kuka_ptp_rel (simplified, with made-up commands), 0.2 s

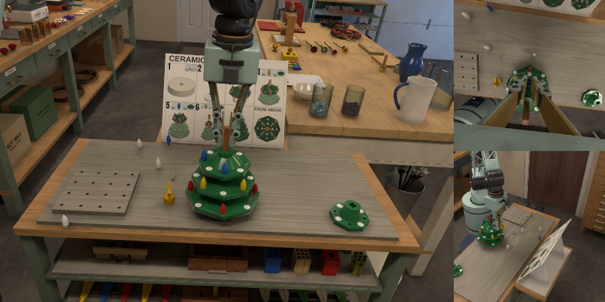R joints 42 16 112 0 52 -42, 489 -415 177, 0 0 -100, -1 -100 0, 13. Torso joints 5. Camera -282 -390 613, 85 -3 -52, 0 -100 6

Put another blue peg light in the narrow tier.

PTP_REL {A1 -0.01, A2 0.00, A3 0.06, A4 0.02, A5 -0.16, A6 -0.01}
GRIP(26.0)
